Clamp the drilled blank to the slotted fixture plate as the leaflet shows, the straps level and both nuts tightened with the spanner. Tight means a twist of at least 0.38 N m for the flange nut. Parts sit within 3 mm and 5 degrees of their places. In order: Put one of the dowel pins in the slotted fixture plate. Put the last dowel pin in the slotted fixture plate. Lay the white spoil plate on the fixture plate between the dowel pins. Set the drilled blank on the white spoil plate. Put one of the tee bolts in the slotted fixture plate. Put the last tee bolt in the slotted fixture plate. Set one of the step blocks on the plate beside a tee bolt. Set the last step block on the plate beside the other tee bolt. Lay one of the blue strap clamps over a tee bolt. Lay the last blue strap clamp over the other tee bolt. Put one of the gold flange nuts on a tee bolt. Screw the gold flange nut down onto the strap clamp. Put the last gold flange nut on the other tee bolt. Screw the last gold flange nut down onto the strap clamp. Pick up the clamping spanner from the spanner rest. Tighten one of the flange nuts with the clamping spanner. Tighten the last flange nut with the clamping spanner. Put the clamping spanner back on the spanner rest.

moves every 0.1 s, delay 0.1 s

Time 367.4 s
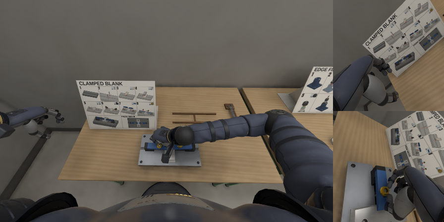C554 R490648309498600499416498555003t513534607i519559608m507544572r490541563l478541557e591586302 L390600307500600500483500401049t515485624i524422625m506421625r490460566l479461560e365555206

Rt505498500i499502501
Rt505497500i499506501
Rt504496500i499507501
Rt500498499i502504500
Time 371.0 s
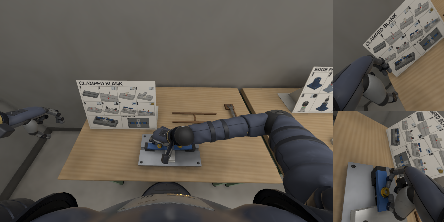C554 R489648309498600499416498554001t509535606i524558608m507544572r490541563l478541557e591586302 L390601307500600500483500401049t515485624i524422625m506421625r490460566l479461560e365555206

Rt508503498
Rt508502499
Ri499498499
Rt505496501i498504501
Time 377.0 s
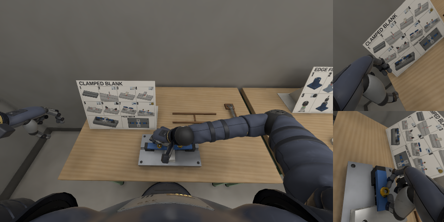C554 R490648309498600499416498554001t511535606i522558609m507544572r490541563l478541557e591586302 L390600307500600500483500401049t515485624i524422625m506421625r490460566l479461560e365555206

Rt508503499i499498499
Rt505497500i498504501
Rt505496500i498507501
Rt505495500i499508501
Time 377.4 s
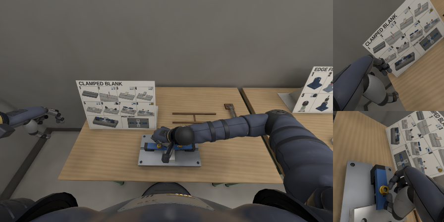C554 R490648309498600499416499554003t514533606i518559608m507544572r490541563l478541557e591586302 L390600307500600500483500401049t515485624i524422625m506421625r490460566l479461560e365555206

Rt501498500i502504500
Rt494500500i507500500
Rt489502500i510497500
Rt489503500i509496500
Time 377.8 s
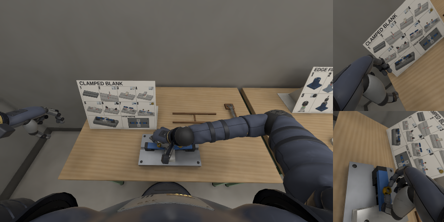C554 R490648308498600499416498554009t513530606i522564609m507544572r490541563l478541557e591586302 L390600307500600500483500401049t515485624i524422625m506421625r490460566l479461560e365555206

Rt495504500i505495500
Rt500506500i499494499
Rt505507499i496492498
Rt506505499i496494498
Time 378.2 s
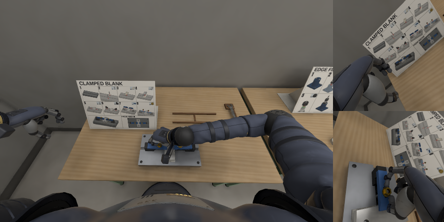C554 R489648308498600499416498554002t506534607i528558609m507544572r490541563l478541557e591586302 L390600307500600500483500401049t515485624i524422625m506421625r490460566l479461560e365555206

Ri496494498
Ri495495497
Rt507505497
Rt507504497i495496497
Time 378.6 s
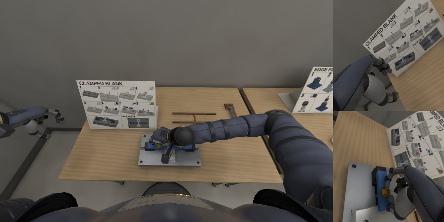C554 R489648308497600499416498554002t508534608i526559609m507544572r490541563l478541557e591586302 L390600307500600500483500401049t515485624i524422625m506421625r490460566l479461560e365555206

Rt508504497i495496497
Rt508505497i495496497
Rt509505497
Ri499496498
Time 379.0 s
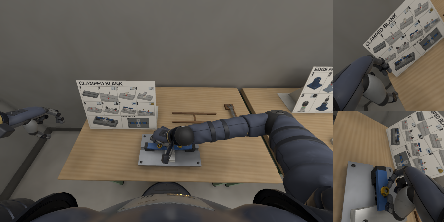C554 R490648309498600499416498555003t512534607i519559608m507544572r490541563l478541557e591586302 L390600307500600500483500401049t515485624i524422625m506421625r490460566l479461560e365555206

Rt506499500i499501501
Rt505498500i499504501
Rt505496500i499507501
R497500496t503497499i501505500
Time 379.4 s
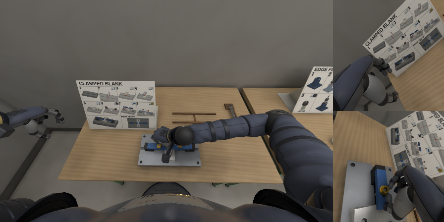C554 R490648309498600499416498554004t514533607i518559609m507544572r490541563l478541557e591586302 L390600307500600500483500401049t515485624i524422625m506421625r490460566l479461560e365555206

Rt496499499i505502499
Rt490501500i509498500
Rt488503500i510496500
Rt492504500i506495500
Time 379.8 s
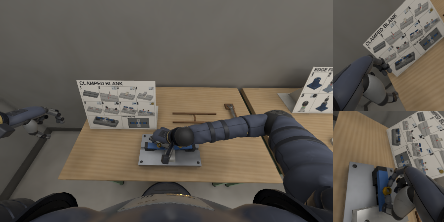C554 R489648308498600499416498554008t511530606i525563609m507544572r490541563l478541557e591586302 L390600307500600500483500401049t515485624i524422625m506421625r490460566l479461560e365555206

Rt498505499i501494499
Rt504507499i497493498
Rt505507499i495493498
Rt506505499i496495498
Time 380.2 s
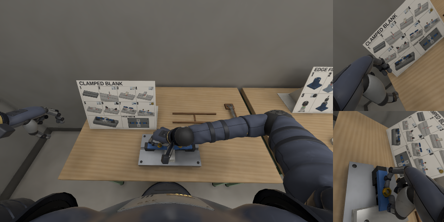C554 R489648308498600499416498554001t506535606i528558609m507544572r490541563l478541557e591586302 L390600307500600500483500401049t515485624i524422625m506421625r490460566l479461560e365555206

hold
Ri496495497
Rt506504498
Rt507504498i496495497
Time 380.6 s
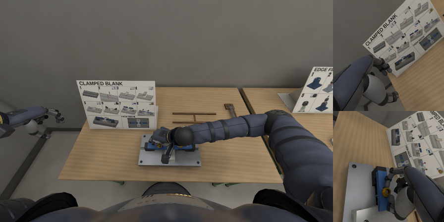C554 R489648308497600499416498554002t507534607i526559609m507544572r490541563l478541557e591586302 L390600307500600500483500401049t515485624i524422625m506421625r490460566l479461560e365555206

Rt508505497
Ri496495497
Rt507505497
hold
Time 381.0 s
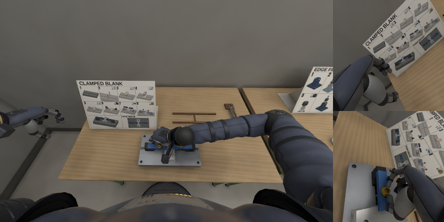C554 R489648308497600499416498554004t510533608i522561610m507544572r490541563l478541557e591586302 L390600307500600500483500401049t515485624i524422625m506421625r490460566l479461560e365555206

Rt503500499i500500499
Rt501498499i501503499
Ri502503499
Rt498499499i503502500
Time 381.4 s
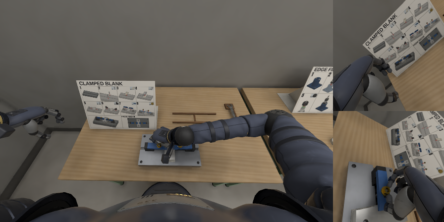C554 R489648308498600499416498554007t513532607i522562609m507544572r490541563l478541557e591586302 L390600307500600500483500401049t515485624i524422625m506421625r490460566l479461560e365555206

Rt495500500i505499500
Rt493502500i506497500
Ri505496500
Rt498504499i501495499
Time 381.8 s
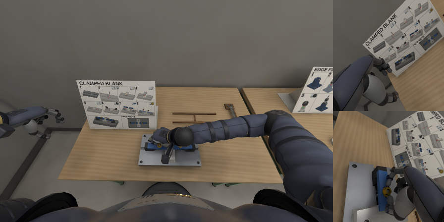C554 R489648308498600499416498554006t507532607i528562609m507544572r490541563l478541557e591586302 L390600307500600500483500401049t515485624i524422625m506421625r490460566l479461560e365555206

Rt503506499i498494499
Rt505507499i496493498
Rt505505499i496494498
Rt505505499
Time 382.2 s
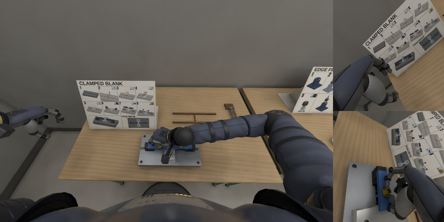C554 R489648308498600499416498554001t506535607i528558609m507544572r490541563l478541557e591586302 L390600307500600500483500401049t515485624i524422625m506421625r490460566l479461560e365555206

hold
Rt505505498i496495497
hold
Rt506505498
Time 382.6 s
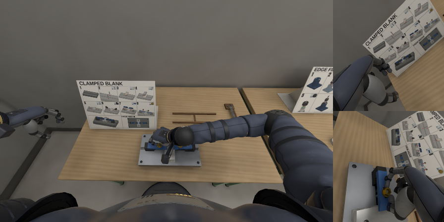C554 R489648308498600499416498554002t507535607i527559609m507544572r490541563l478541557e591586302 L390600307500600500483500401049t515485624i524422625m506421625r490460566l479461560e365555206

hold
hold
hold
Rt504506497
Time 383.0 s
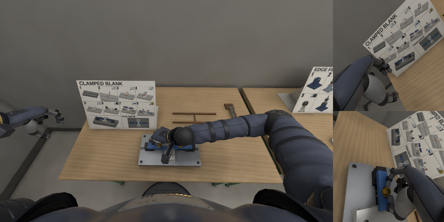C554 R489648308498600499416498554003t508533608i526559610m507544572r490541563l478541557e591586302 L390600307500600500483500401049t515485624i524422625m506421625r490460566l479461560e365555206

Rt502503498i500498498
Rt500500499i502501499
Rt499499499i502503499
Rt501498500i499503500
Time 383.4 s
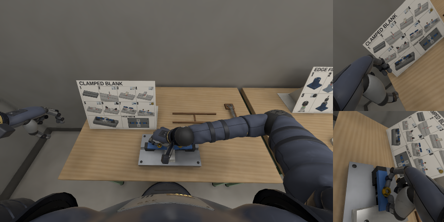C554 R489648308498600499416498554004t508533607i527560608m507544572r490541563l478541557e591586302 L390600307500600500483500401049t515485624i524422625m506421625r490460566l479461560e365555206

Rt505497500i496504500
Rt508497500i493503500
Rt508498500i493502500
Rt499500500i501500500
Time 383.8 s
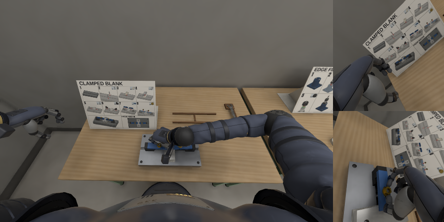C554 R489648308498600499416498554009t515530607i521564609m507544572r490541563l478541557e591586302 L390600307500600500483500401049t515485624i524422625m506421625r490460566l479461560e365555206

Rt500499500i499501500m500500502r500500502l500499502
Rt502498500i498501499r500499503
Rt504498500l501499502
hold
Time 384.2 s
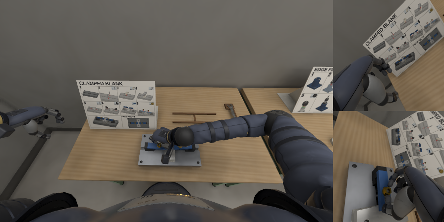C554 R489648308498600499416498554011t517528607i519565608m507544574r490540566l478540559e591586302 L390600307500600500483500401049t515485624i524422625m506421625r490460566l479461560e365555206

R499501499i499500500
hold
R500500499
hold
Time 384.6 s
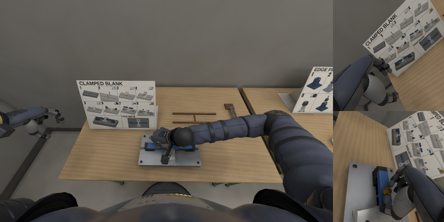C554 R489648308498600499416498554012t517528607i518565608m507544574r490540566l479539559e590587302 L390600307500600500483500401049t515485624i524422625m506421625r490460566l479461560e365555206

hold
Rt500501500i500499500
Rt500505500i500495500
hold
Rt500499500i500495500
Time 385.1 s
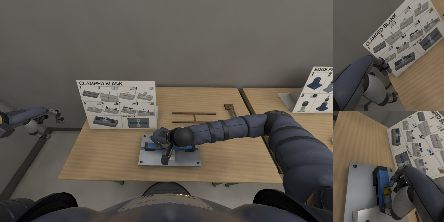C554 R489648308498600499416498554008t517530607i518563608m507544574r490540566l479539559e591587302 L390600307500600500483500401049t515485624i524422625m506421625r490460566l479461560e365555206

Rt500500499i500499499
Rt501503498i501497498m500499498r500500498l500500498
Rt501505498m500500497r500500497
Ri501496498m500500497l500500497
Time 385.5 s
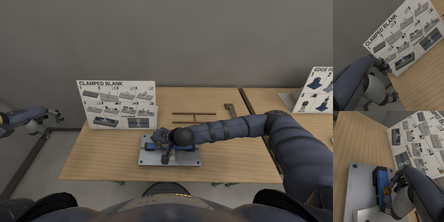C554 R489648308498600499416498554008t518530606i518562608m507544573r490540565l479539559e591587302 L390600307500600500483500401049t515485624i524422625m506421625r490460566l479461560e365555206

Rm500500497r500500497
Rm500500497r500500497l501501498
Rm500500497l501501498
Rm500500497r500500497l500501498
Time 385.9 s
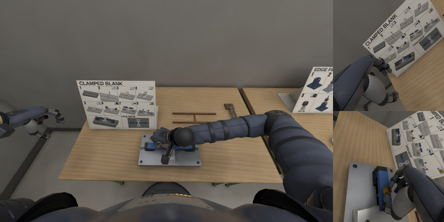C554 R489648308498600499416498554008t518530607i518563608m507544569r490540562l479540556e591587302 L390600307500600500483500401049t515485624i524422625m506421625r490460566l479461560e365555206

hold
Rm500500497r500501497l500500498
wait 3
Rm500501500r500501499l500501499
hold
hold
Ri500497499m500500501r500500501l500500501
Rt500499500i500503500m500499502r500499502l500499502
Rt500497500i500505500m500499503r500499503
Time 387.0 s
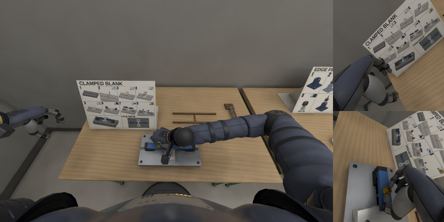C554 R489648308498600499416498554008t518530607i518563608m507545565r490542558l478541552e591587302 L390600307500600500483500401049t515485624i524422625m506421625r490460566l479461560e365555206

Rt497497500i504504500l501499502
Rt492499500i508501500m500500502r500500502l501500502
Rt488502500i511497500m500500502r500500502
Rt489503500i509496500r500500502l500500502
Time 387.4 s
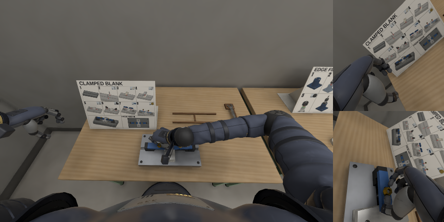C554 R489648308498600499416498554012t513528606i524566608m507544568r490541561l479540555e591587302 L390600307500600500483500401049t515485624i524422625m506421625r490460566l479461560e365555206

Rt495504500i504495500m500500502
Rt501506499i499494499r500500501
Rt505508499i496492498r500500501
Rt505506499i496494498
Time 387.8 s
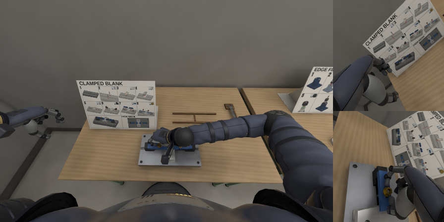C554 R489648308498600499416498554003t506533606i529560608m507544570r490541562l478540557e591587302 L390600307500600500483500401049t515485624i524422625m506421625r490460566l479461560e365555206

Rt505504500m500500501
Rt505503499i496496498l500500501
Rt506502498i495497498r500500501
Rt507502498i495498498
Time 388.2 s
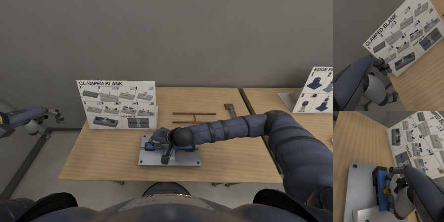C554 R489648308498600499416498554002t508534607i527559608m507544571r490541563l478540557e591587302 L390600307500600500483500401049t515485624i524422625m506421625r490460566l479461560e365555206

Rt508502498i495498498
Rt508502498i495497498
Rt508502498i496496498
Rt507503498i497496498
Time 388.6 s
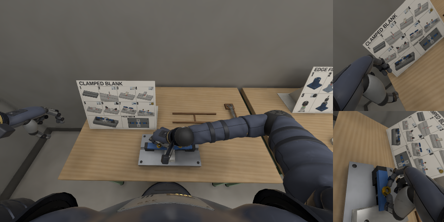C554 R489648308498600499416498554005t513533607i520562608m507544571r490541564l478540558e591586302 L390600307500600500483500401049t515485624i524422625m506421625r490460566l479461560e365555206

Rt505497499i498501500
Ri499504500
Rt504496500i499506501
Rt501497500i501505500
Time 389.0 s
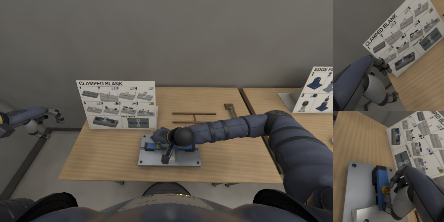C554 R489649308498600499416498554009t517530607i518564608m507544571r490541564l478540558e591587302 L390600307500600500483500401049t515485624i524422625m506421625r490460566l479461560e365555206

Rt496499500i506502500
Rt490501500i511498500
Rt487503500i512495500
Rt491504500i507495500
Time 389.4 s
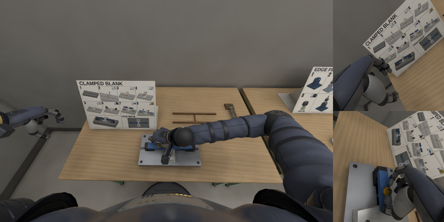C554 R489648308498600499416498554011t511529607i526566608m507544571r490541564l478540558e591587302 L390600307500600500483500401049t515485624i524422625m506421625r490460566l479461560e365555206

Rt498505499i501494499
Rt503507499i496493499
Rt505507499i496493498
Rt505504500i497495499
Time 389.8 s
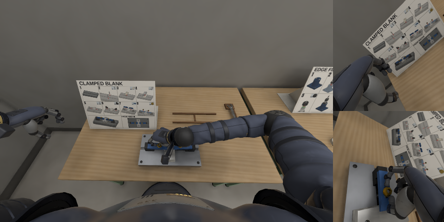C554 R489648308498600499416498554002t506534606i529559608m507544571r490541564l478540558e591587302 L390600307500600500483500401049t515485624i524422625m506421625r490460566l479461560e365555206

Rt505503499i496496498
Rt506502498
Rt506502498i495498498
Rt507502498i495498498
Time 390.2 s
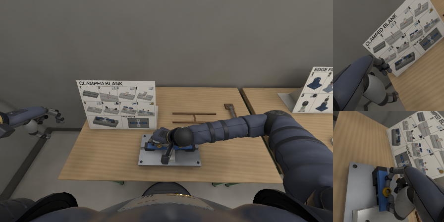C554 R489648308498600499416498554002t509534607i527559608m507544571r490541564l478540558e591587302 L390600307500600500483500401049t515485624i524422625m506421625r490460566l479461560e365555206

Rt508502498i495497498
Rt508502498i495497498
Rt508502498
Rt507503498
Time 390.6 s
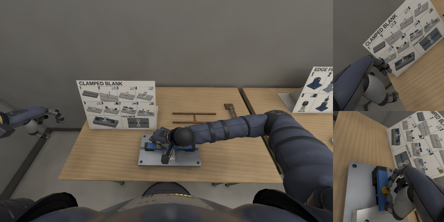C554 R489648308498600499416498554005t514533607i520562608m507544571r490541564l478540558e591586302 L390600307500600500483500401049t515485624i524422625m506421625r490460566l479461560e365555206

Rt505497500i499502500
Rt504496499i499505500
Rt503496499i499506500
Rt497498500i503504500
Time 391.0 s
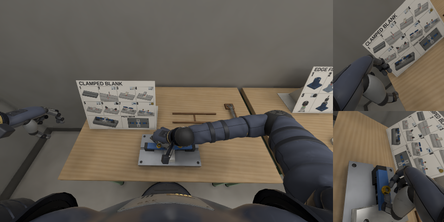C554 R489648308498600499416498554008t518530607i518563608m507544571r490541564l478540558e591587302 L390600307500600500483500401049t515485624i524422625m506421625r490460566l479461560e365555206

Rt490500500i508500500
Rt487502500i512496500
Rt489503500i509495500
R500500500t495504500i504494500
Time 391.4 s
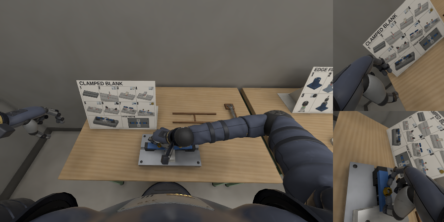C554 R489648308498600499416498554010t508529606i528565608m507544571r490541564l478540558e591587302 L390600307500600500483500401049t515485624i524422625m506421625r490460566l479461560e365555206

Rt501506500i499494499
Rt505508499i496493498
Rt505505499
Rt505504499
